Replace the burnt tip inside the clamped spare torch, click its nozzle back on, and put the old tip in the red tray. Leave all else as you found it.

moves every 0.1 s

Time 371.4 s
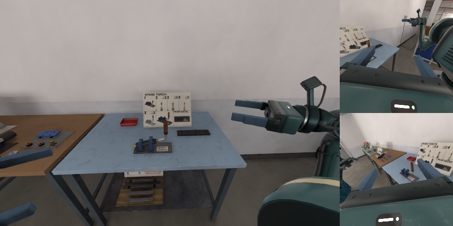C528 R550538329415507552552503585110e596604276 L439551284585508552551510414110e394603205

hold
B503500496
B512501487
B525502474
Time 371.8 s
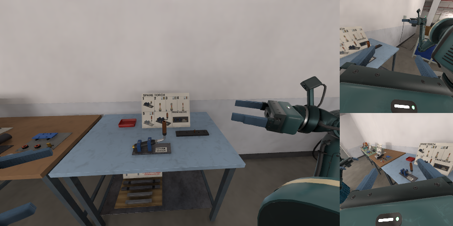C528 R550537329415507552552503585110e595604276 L439551284585508552551510414110e394603206

B538502462
B549502451
B557502442
B563502436
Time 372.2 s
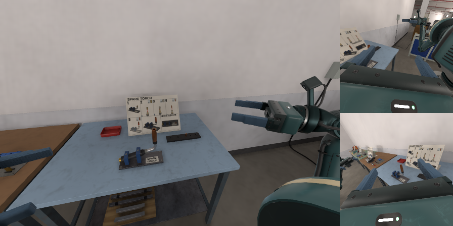C528 R550538329415507552552503585110e596604275 L439551284585508552551510414110e396603200

B566501432
B567501432
B565501433
B560502438
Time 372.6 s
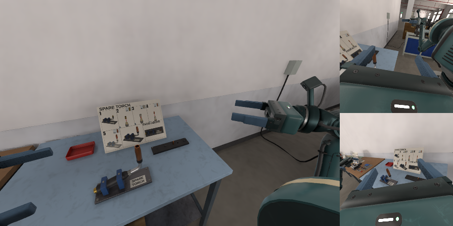C528 R550538329415507552552503585110e596604276 L439551284585508551551510414110e394602205

B552502446
B543502455
B532501467
B520501479
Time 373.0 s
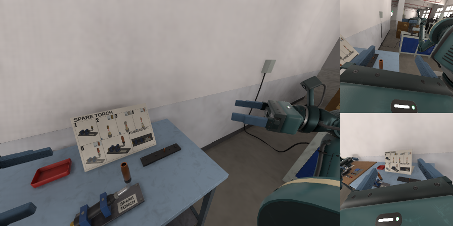C528 R550538329415507552552503585110e596604275 L439551284585508551551510414110e395602203

hold
hold
R500500499500500500460 L500500499501499501460 B500500500
R495503504499500497460 L496502503503497503460
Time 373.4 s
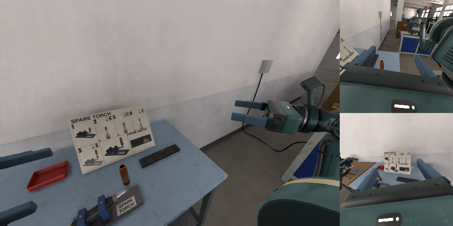C528 R549538330415508552552503585102e596604276 L439551285585508552551511415102e394603205

R488506510497500495460 L491505508505494507460
R479507514495500492468 L486507510507491511460
R471508518493500489500 L483509511509489515460
R460508521493501488500 L481510514509488517461
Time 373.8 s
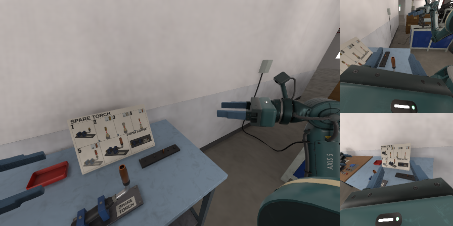C528 R541540335416520550552503585071e602598280 L434554288577514562558527423071e394602204

R453507520494501489500 L481510514508488517500
R450506515495500490500 L482509513506490517500
R451505510495500491500 L482509511505491518500
R458504505496501493500 L485508510504492516500
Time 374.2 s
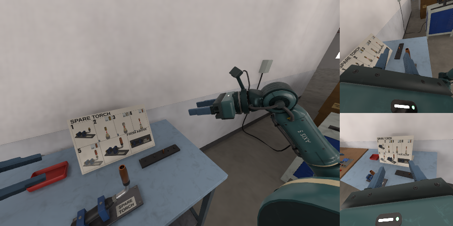C528 R521543341420537548552502585066e612576291 L426558294561525575559549435041e391599202

R466504501497501495500e508452519 L488507508503494513500
R472504499498500497500e496473520 L490506506502496511500
R472504499498500497500e482492528 L490505506502496510500
R464506495497500496500e463507541 L487507509502495514500
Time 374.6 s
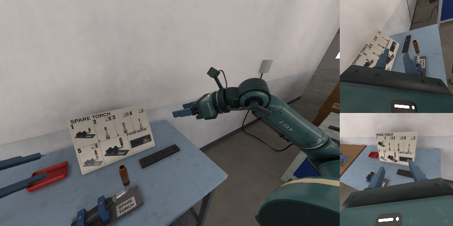C528 R506546341424545547553502585066e611563300 L421561297549533581553562442041e389597201

R455508490496500495500 L483509511501494518500
R450512484496500493500 L481510511500494520500
R451514479496500493500 L480510511499494521500
R454517474496500493500 L480510511498495522500
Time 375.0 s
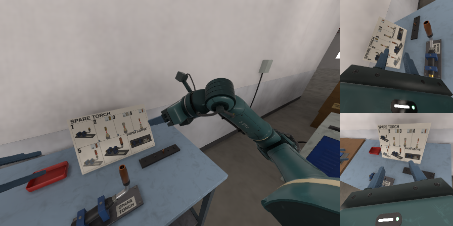C528 R486551334429555544553501585066e587567319 L413565302530546584537575446041e385591201

R458520471496500493500 L480511510497496522500
R462523467495500492500 L480511510496496521500
R466525463495500491500 L480511510495497521500
R473530462494500490500 L480510510494498521500
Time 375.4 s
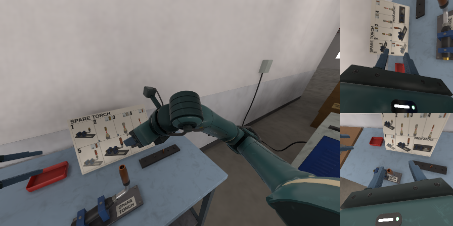C528 R471561319436566540554500584066e563567327 L404569306510557581515580442041e379584204

R480535463493500490500e460501503 L480510509492499521500e492487517
R487539471493500490500e474503500 L481510509491499520500
R492539482494500490500 L481510509490500520500
R494532493495500492500 L481510509489501519500
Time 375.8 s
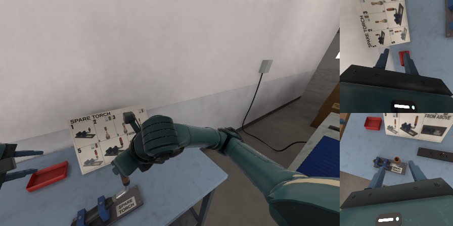C528 R466577309447578534554500584066e551569327 L396574310491568572492572431041e376578211

R493522501497500494500 L480510509488501519500
R495511503498499497500 L480510509486502518500
L481510508485502517500
R500500500 L484508507487503514500
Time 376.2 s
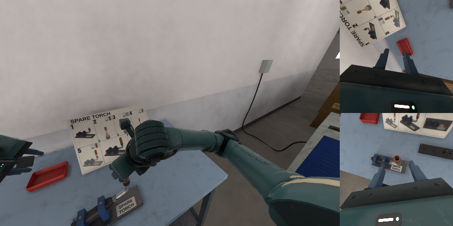C528 R464581310450580532554500584066e549571327 L388578313474577558474552419041e375574221

R500500500500500500500 L487506505490502510500
L492504503494501506500
hold
hold
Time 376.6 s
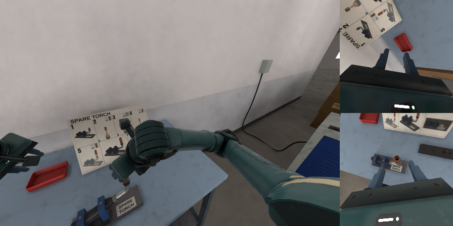C528 R464581310450580532554500584066e549571327 L385579315469580552469544416041e375573225

hold
R497506502500500500480
R493513505
R489522508
R486527510
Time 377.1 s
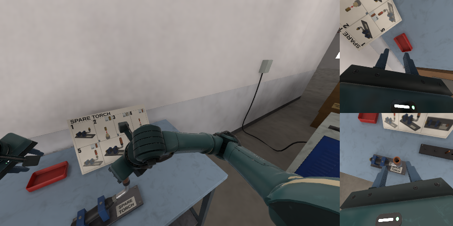C528 R461586311450581532554500584046e549573326 L385579315470579553469544416041e375573225

R485530511
R486530511
R489525508
R492517506
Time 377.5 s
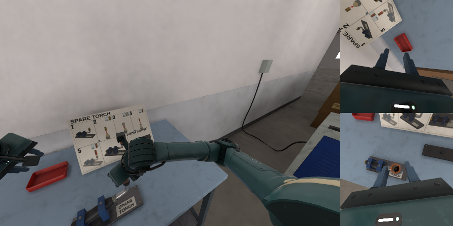C528 R456598316450581532554500584046e549578323 L385579314470579553469544416041e375573225

R495509503
hold
hold
R501499500500500500460
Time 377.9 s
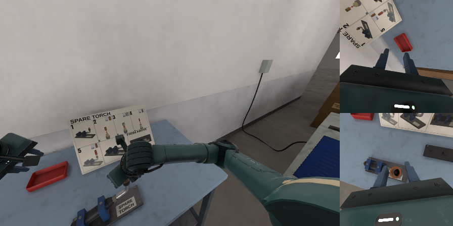C528 R454600316450580532554500584046e549579323 L385579315470579553469544416041e375573225

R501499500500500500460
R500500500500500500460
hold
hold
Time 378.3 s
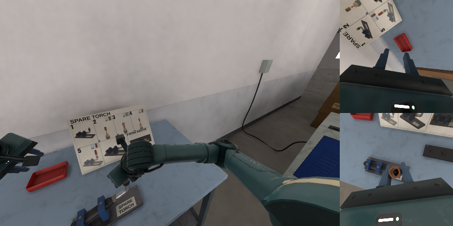C528 R454600317450580532554500584026e549579323 L385579314470579553469544416041e375573225

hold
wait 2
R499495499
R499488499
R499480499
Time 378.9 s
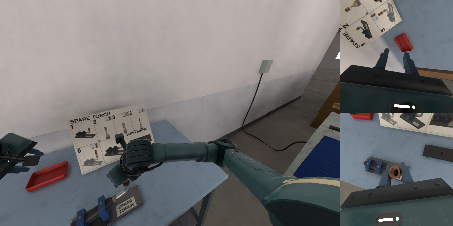C528 R454598316450581532554500584027e549578323 L385579314470579553469544416041e375572225

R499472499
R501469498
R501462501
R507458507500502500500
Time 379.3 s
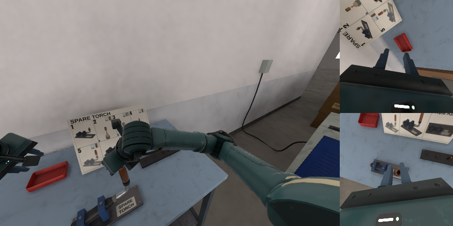C528 R455583317450580532554500584016e545572326 L385579315470579553469544416041e375573225

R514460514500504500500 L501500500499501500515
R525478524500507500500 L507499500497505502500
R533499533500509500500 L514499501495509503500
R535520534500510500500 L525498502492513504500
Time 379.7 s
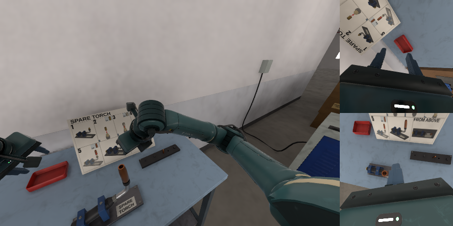C528 R466577328454580537563500578000e552567328 L389579315472581551460539417056e375572227

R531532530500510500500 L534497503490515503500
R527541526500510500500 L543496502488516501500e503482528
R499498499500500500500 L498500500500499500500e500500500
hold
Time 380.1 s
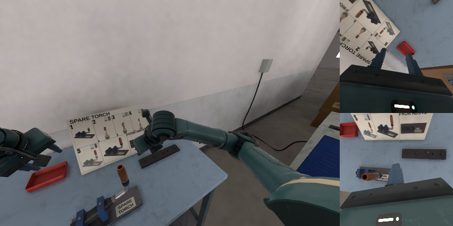C528 R472585334456580540569501573000e563572325 L398577315476585547449530419056e376569234

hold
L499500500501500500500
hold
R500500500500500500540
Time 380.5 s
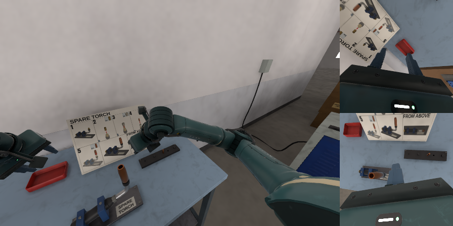C528 R470582332455580540567500574000e560570326 L394578315474583549453533418056e376571232

R496500494500498500540
R494500488500497500540
R492500483500496500540
R489499479500495500540
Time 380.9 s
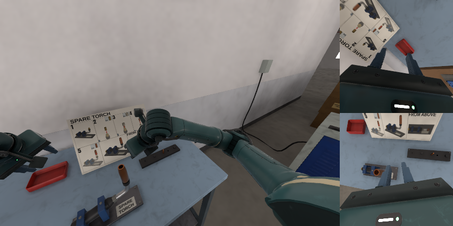C528 R468582327454580538563500577033e558570326 L394578315474583549453533418056e376571232

R488499477500494500500
R488499476500494500500
R488500477500495499500
R487501478500495499493
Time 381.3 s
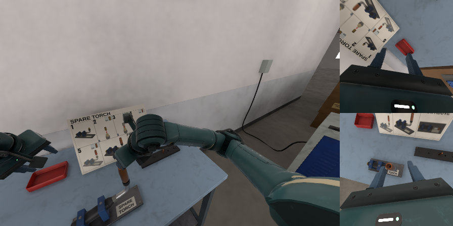C528 R463581317452581534557500582059e551571327 L394578315474583549453533418056e376571232

R487510485500496500500
R487523494500497500500
R488532503
R488535507
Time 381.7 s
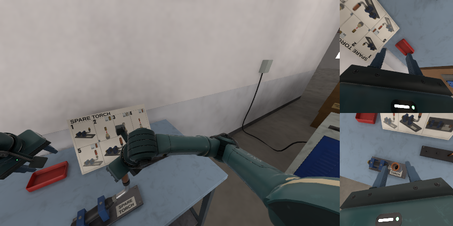C528 R457591315451581532554499584048e548575325 L394578315474583549453533418056e376571232

R490530507
R492523505
R495513503
hold
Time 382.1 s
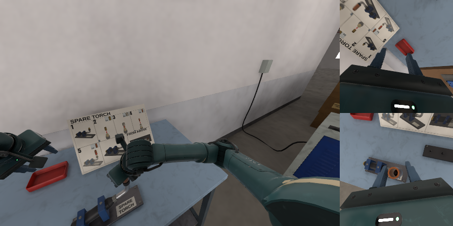C528 R454600317450581532554500584048e549579323 L394578315474583549453533418056e376571232

R500500500
R501499500500500500460
R501500500500500500460
R500500500500500500460
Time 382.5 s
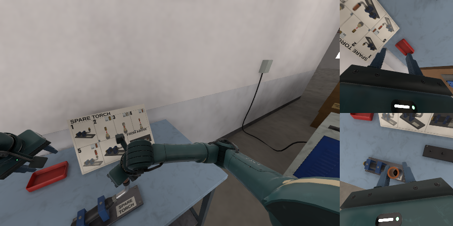C528 R454600317450581532554500584029e549579323 L394578315474583549453533418056e376571232

R500500500500500500467
hold
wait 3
R500494500
R500488500
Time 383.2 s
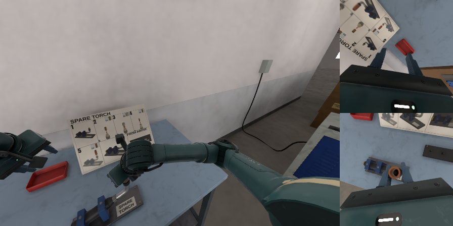C528 R455599317450581532554500584026e549579323 L394578315474583549453533418056e377571232

R500480500
R500476500
R499470499
R500461500
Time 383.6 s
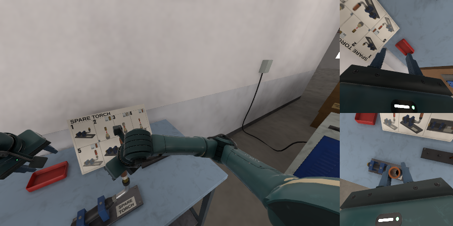C528 R454590317450581532554500584026e546574325 L394578315474583549453533418056e376571232

R507456506500502500500
R515460514500504500500 L501500500500501500500
R526478525500506500500 L507499500497504501500
R533499533500508500500 L515499501495509503500e500491509
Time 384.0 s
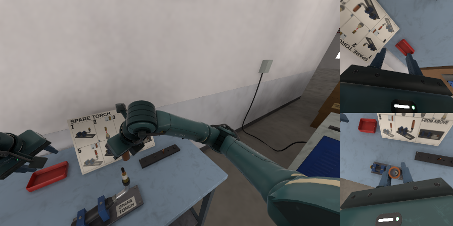C528 R460575323452581535558499581026e548566328 L395578315475584548451532419056e377571233

R534520533500510500500 L526498502492513503500e499483514
R531533530500511500500 L535497502490515502500e501477521
R527540525500510500500 L543496502488515501500e505472529
R524543523500510500500 L549496503487515499500e508469532
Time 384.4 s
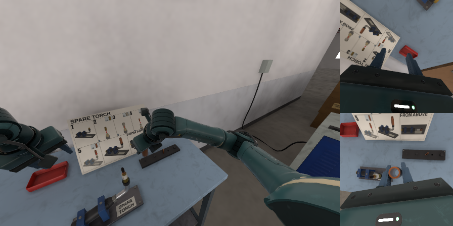C528 R473586335457581541569500572026e564572325 L409577316481589541434519427056e377562241

R523545522500510500500 L553495503486514498500e512465535
R523545522500510500500 L553495502486514498500e516464535
R521545520500509500500 L553495502487515498500e519463533
R518544517501507500500 L553496502487515497500e524465532
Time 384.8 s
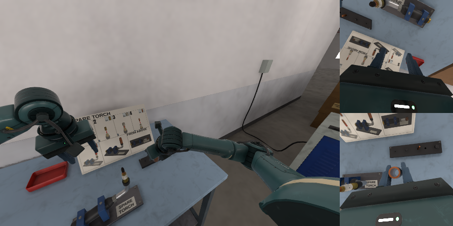C528 R482605344463581546579500562026e575579319 L431574317490596525420507440056e384547256

R514541512501505500500 L552503502487514497500e527475531
R509537508500504500500 L550509501487514497500e530484530
R506535505 L542516500488515497500e527497525
R503534503500501500500 L533518500490516497500e523506520
